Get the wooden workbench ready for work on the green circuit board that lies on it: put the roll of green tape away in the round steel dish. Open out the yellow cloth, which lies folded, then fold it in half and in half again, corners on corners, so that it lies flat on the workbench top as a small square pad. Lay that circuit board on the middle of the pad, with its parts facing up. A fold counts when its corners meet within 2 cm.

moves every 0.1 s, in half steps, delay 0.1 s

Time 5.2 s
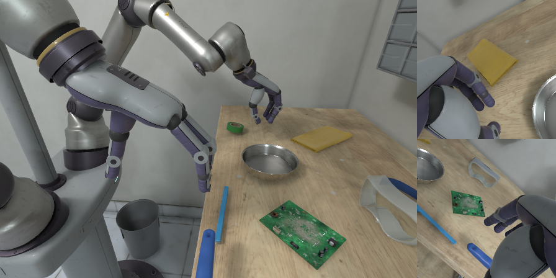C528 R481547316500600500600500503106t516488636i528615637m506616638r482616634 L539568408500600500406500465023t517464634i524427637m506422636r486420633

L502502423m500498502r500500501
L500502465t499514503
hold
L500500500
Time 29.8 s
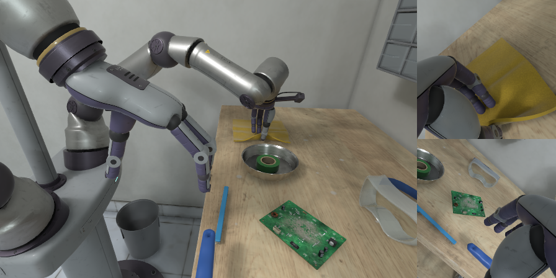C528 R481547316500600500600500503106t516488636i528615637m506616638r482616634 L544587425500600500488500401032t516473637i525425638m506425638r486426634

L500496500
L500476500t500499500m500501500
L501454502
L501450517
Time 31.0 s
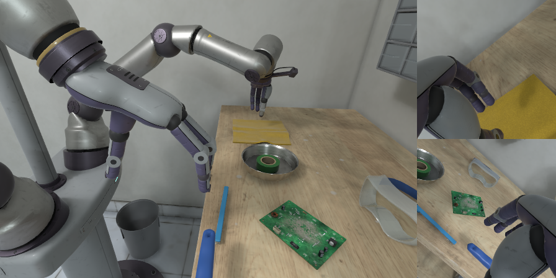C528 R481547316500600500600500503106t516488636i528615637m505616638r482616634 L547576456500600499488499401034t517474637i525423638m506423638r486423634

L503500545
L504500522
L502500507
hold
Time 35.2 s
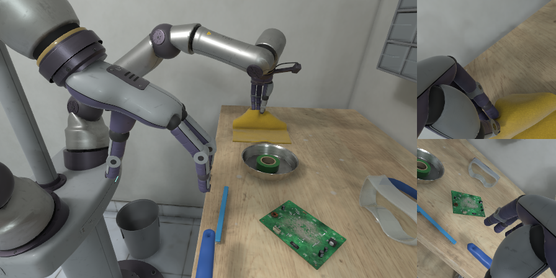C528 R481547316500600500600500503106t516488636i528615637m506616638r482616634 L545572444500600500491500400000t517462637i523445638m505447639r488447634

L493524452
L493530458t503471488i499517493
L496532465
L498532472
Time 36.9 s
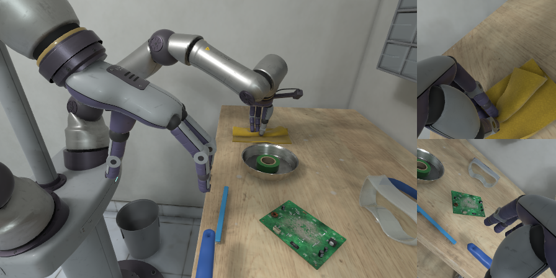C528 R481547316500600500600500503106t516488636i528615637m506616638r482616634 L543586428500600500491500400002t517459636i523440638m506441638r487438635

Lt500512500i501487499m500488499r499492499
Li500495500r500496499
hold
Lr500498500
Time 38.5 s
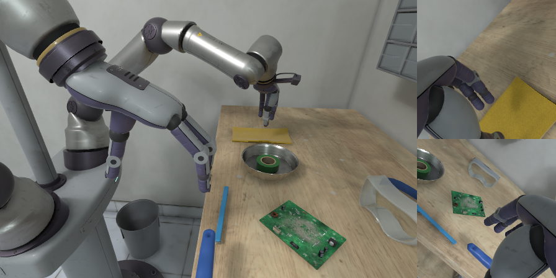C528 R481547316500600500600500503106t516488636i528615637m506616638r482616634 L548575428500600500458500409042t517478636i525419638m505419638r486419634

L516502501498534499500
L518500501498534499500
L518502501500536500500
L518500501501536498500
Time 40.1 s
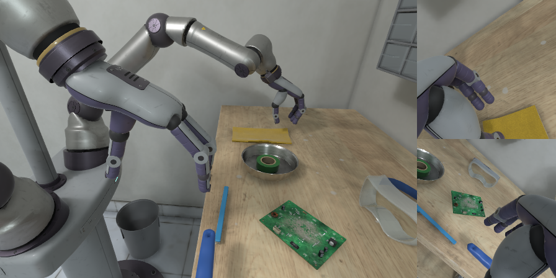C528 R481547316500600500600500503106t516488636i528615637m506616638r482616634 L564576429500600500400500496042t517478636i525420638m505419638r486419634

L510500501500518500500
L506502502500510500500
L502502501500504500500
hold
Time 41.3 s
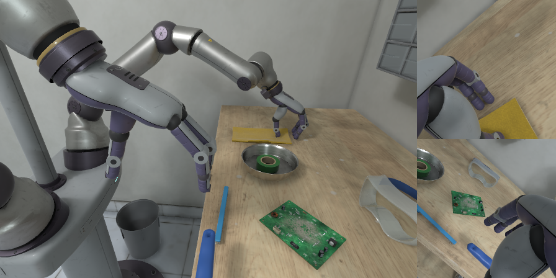C528 R481547316500600500600500503106t516488636i528615637m506616638r482616634 L565589425501600500400501509042t516478636i525420638m505419638r486419634

Lt500499501
hold
hold
Lt501498500i500504500m500503500r500503500
Lt501495500i499506500m500505500r500505500
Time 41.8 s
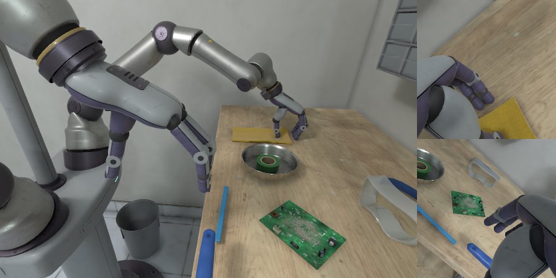C528 R481547316500600500600500503106t516488636i528615637m505616638r482616634 L565589425500600500400500509041t516477637i525420638m505420638r486420634

Li499506500
Lt501495500i499506500m500505500r500505500
Lt500499500i499506500m500505500r500505500
Li499506500m500505500r500505500
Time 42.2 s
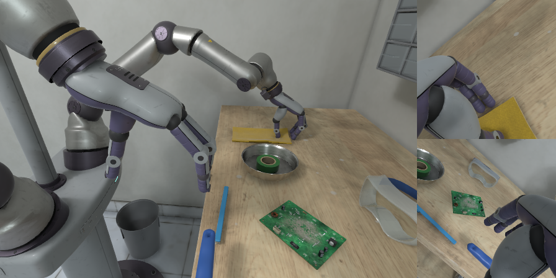C528 R481547316500600500600500503106t516488636i528615637m505616638r482616634 L565589425500600500400500509034t516476637i524427638m506425638r486425634

Li499506500m500505500r500505500
Li499506500m500505500r500505500
Li499506500m500505500r500505500
Li499507500m500505500r500505500
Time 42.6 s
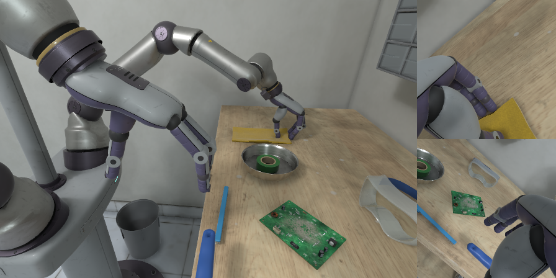C528 R481547316500600500600500503106t516488636i528615637m505616638r482616634 L565589425500600500400500509027t516477637i524435638m505432638r487431634

Li499507500m500505500r500505500
Li499507499m500505500r500505500
Li499507499m500505500r500505500
Li499506499m500505500r500505500
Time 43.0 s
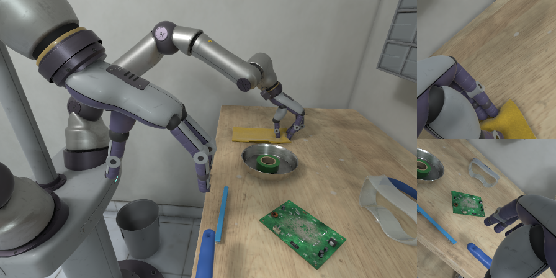C528 R481547316500600500600500503106t516488636i528615637m506616638r482616634 L565589425500600500400500509019t516477637i523444638m505438638r487438634

Lm500505500r500505500
Lm500505500r500505500
Lm500505500r500505500
Lm500505500r500505500
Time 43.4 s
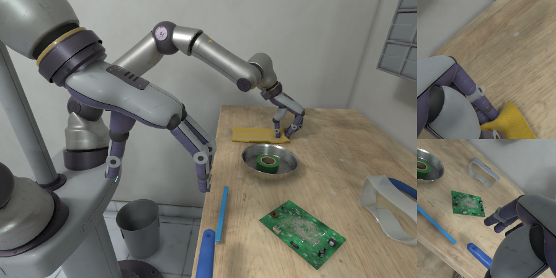C528 R481547316500600500600500503106t516488636i528615637m505616638r482616634 L565589425500600500400500509015t516477637i523447637m506444638r488443634

Lt501488498i500504498m500501499
Lt502477495i499510496m500504497
Lt503467491i499515493m500506496
L501508502t503469490i499515493m500507496
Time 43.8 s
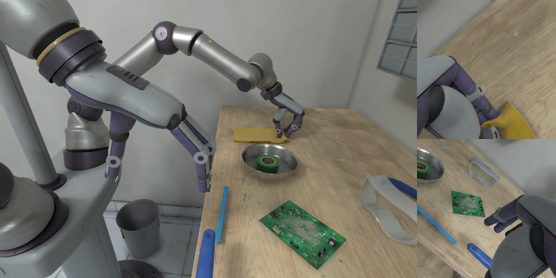C528 R481547316500600500600500503106t516488636i528615637m506616638r482616634 L565589425500600500400500509004t516469636i522450637m505447636r488447634

L499504502m500507497
L495484503t503470490m500507497
L487462502
L478448504m500508497
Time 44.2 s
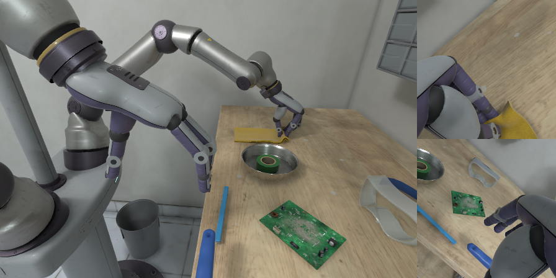C528 R481547316500600500600500503106t516488636i528615637m505616638r482616634 L564587425500600500400500509002t516468636i522449637m506448637r488447634

L474450503t503470489m500508496
L483470501
L494488500t503469489
hold
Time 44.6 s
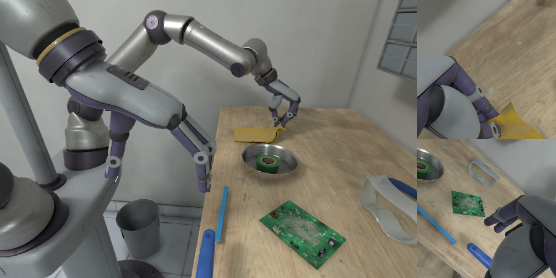C528 R481547316500600500600500503106t516488636i528615637m506616638r482616634 L560578426501600500400501509002t516467636i522449637m506449637r488447634

hold
L481486501
L462470503
L450466506
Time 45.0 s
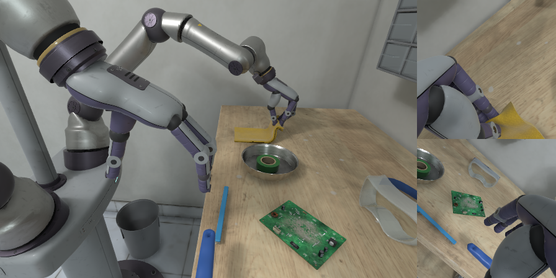C528 R481547316500600500600500503106t516488636i528615637m506616638r482616634 L557576426501600500400501509002t516467637i522449637m505449637r488447634

L446478505
L444494504
L444510504
L446522505
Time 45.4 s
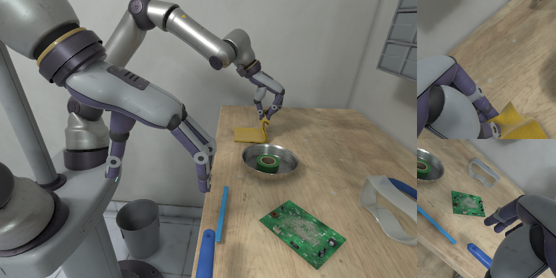C528 R481547316500600500600500503106t516488636i528615637m505616638r482616634 L546573427501600500400501509002t516467637i522449637m506449637r488447634

L451528504
L459532505
L468532503
L472532502
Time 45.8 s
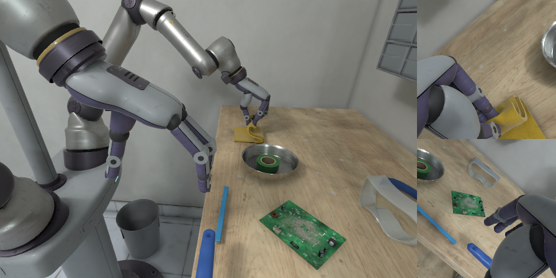C528 R481547316500600500600500503106t516488636i528615637m505616638r482616634 L536579428501600500400501509002t516467637i522449637m505449637r488447634

L474528503
L483516501
L496506501
hold
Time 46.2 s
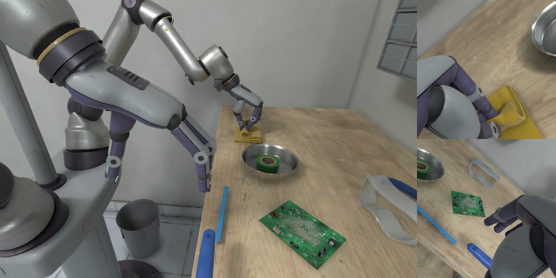C528 R481547316500600500600500503106t516488636i528615637m505616638r482616634 L531584429501600500400501509002t516467637i522449637m505449637r488447634

L500502500499500502500
hold
hold
Lt503470490i499515493
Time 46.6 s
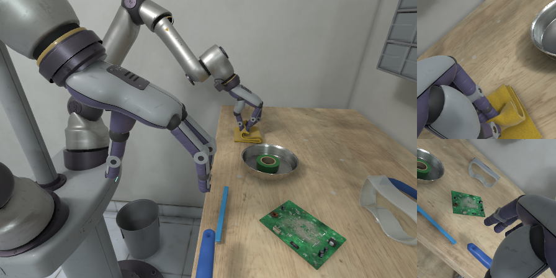C528 R481547316500600500600500503106t516488636i528615637m506616638r482616634 L531584429500600500400500509002t516467637i522449637m506449637r488447634

Lt502479493i500505497m500500498r499494501
Lt501495498i501489501m500491499r499487501
Lt500507500i502479501m500479502r498478500
Lt500509500i502480500m500482500r498483500
Lt500511501i502484499m500485500r499492499
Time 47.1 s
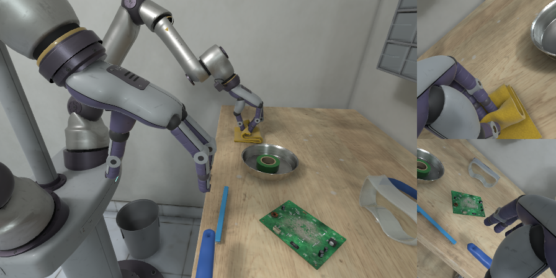C528 R481547316500600500600500503106t516488636i528615637m506616638r482616634 L531584429500600500400500509016t517467636i524434638m505435638r487431635

Lt500505500i501493499m500491499r500495499
Lt500501500i500498500m500495500
hold
hold
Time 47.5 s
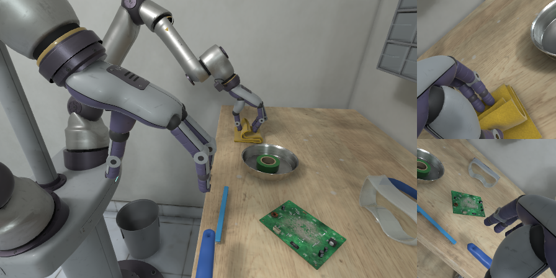C528 R481547316500600500600500503106t516488636i528615637m505616638r482616634 L531584429500600500400500509035t517474636i525423638m505423637r486424634

L500494500
L500470500m500501500
L501446504
L499436518
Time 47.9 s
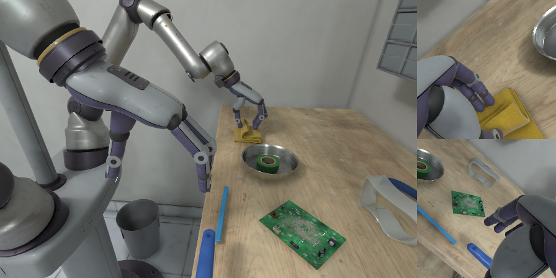C528 R481547316500600500600500503106t516488636i528615637m505616638r482616634 L531579429500600500400500509034t517474636i525424638m506423637r486423633

L496438534
L496450543
L496466543
L498484529
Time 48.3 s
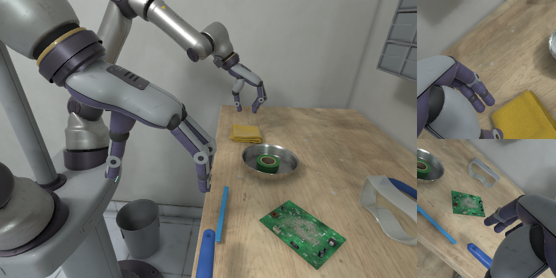C528 R481547316500600500600500503106t516488636i528615637m506616638r482616634 L531567436500600500400500509034t517474636i525424638m506424637r486423633

hold
L500500500
hold
L499502498t500503500i500496500m500496500r500496500
L489516488t500505500i501495500m500494500r499494500
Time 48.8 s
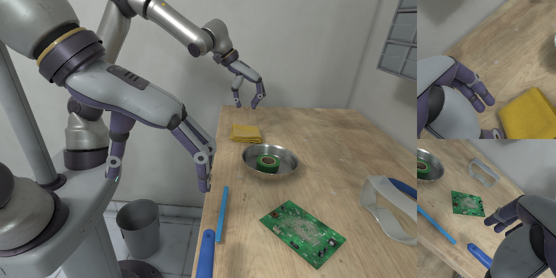C528 R481547316500600500600500503106t516488636i528615637m506616638r482616634 L530566439500600500400500509034t517474636i525424638m506424637r486423633

L478532477501502498500
L470544468
L465550465500502500500i500499500
L467550470
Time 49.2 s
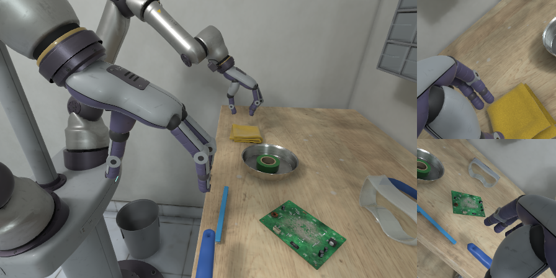C528 R481547316500600500600500503106t516488636i528615637m505616638r482616634 L526572434501600501400501510043t516478636i525419638m505418637r485417633

L476546476498502501500
L486542485
L495534496
L500528500
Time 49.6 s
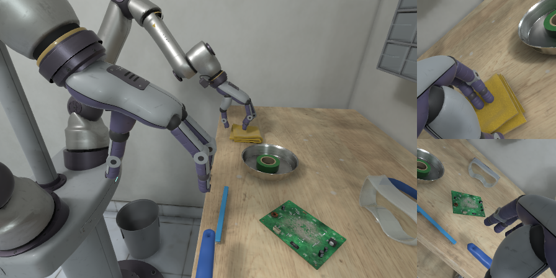C528 R481547316500600500600500503106t516488636i528615637m506616638r482616634 L521582429500600500401500511044t516479636i525418638m505418637r485417633

L502524501
L500514500
hold
hold
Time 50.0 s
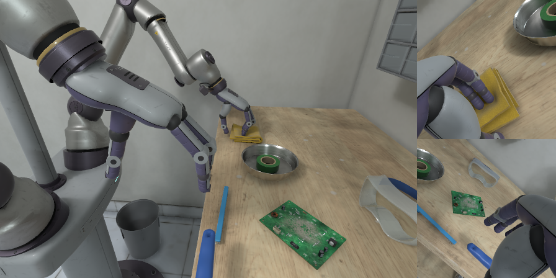C528 R481547316500600500600500503106t516488636i528615637m506616638r482616634 L521587429500600500401500511044t516479636i525419638m505418637r485417633

hold
Lt500496500i500504500m500504500r500504500
hold
Lt500496500i500505500r500504500
Lt500497500i500505500m500504500r500504500
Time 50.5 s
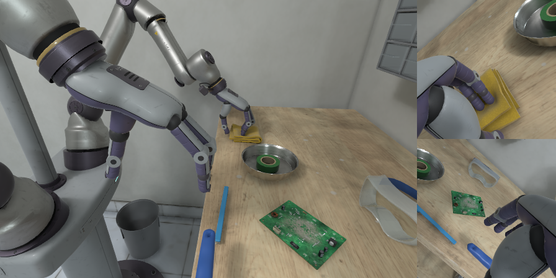C528 R481547316500600500600500503106t516488636i528615637m506616638r482616634 L521587429500600500401500511037t517475636i525422638m505421637r486421633

Lt500497500i500505500r500504500
Li500505500m500504501r500504500
L500502500t500497501i500505500m500504501r500504500
Lt500497500i500505500m500504500r500504500
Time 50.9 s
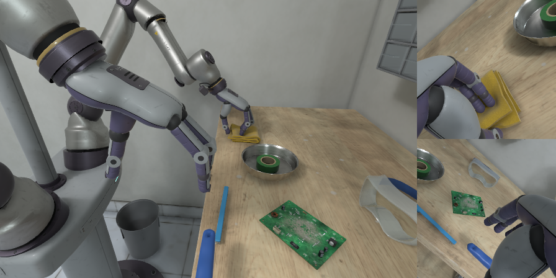C528 R481547316500600500600500503106t516488636i528615637m506616638r482616634 L521587429500600500401500511031t517473636i525426638m506425638r486425633

Lt500496500i499505500m500505500r500504500
Lt500495500i499506500m500505500r500504500
Li499506500m500505500r500504500
Lt500496500i499506500m500505500r500504500
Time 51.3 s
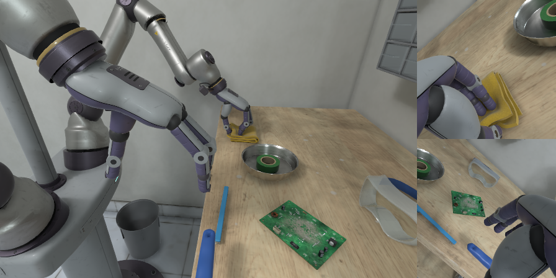C528 R481547316500600500600500503106t516488636i528615637m506616638r482616634 L521587429500600500401500511021t517468637i524432638m506430638r486430633

Lt500495500i499506500m500505500r500504500
Lt500495500i499507500m500505500r500504500
Lt500495500i499507499m500505500r500504500
Lt500494500i499508499m500505500r500504500
